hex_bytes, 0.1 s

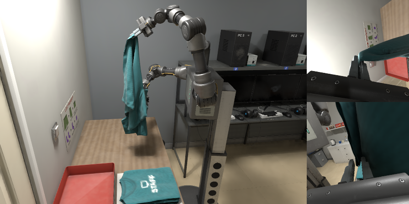R -48 608 1376, 33 10 -94, -94 0 -33, 19. L -128 116 1332, -80 57 17, 51 81 -29, 3. Base. Camera 1025, 1 39 92, 100 -2 0

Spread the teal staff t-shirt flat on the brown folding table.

800800800800800800D3D800800800800800800FFF800800800
